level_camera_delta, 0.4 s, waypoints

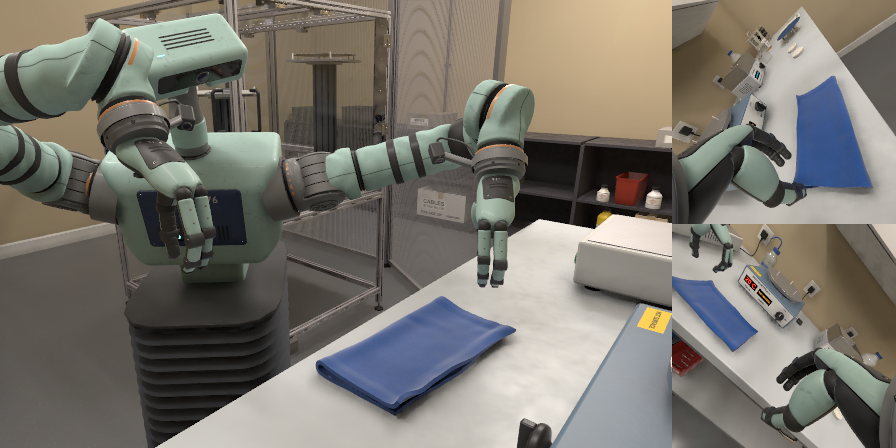R -150 163 437, 0 100 -1, 70 0 -72, 33, tips 13 16 104, 18 62 105, 3 62 105. L 182 221 536, 1 100 4, 18 -5 98, 33, tips 12 -17 105, 18 -62 105, 3 -63 105. Camera 1181, 0 29 96, 100 0 0

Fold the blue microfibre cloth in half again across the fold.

R500500500500500500499t500500500m500500500 L500517507485548508499t500500500i500500500m500500500
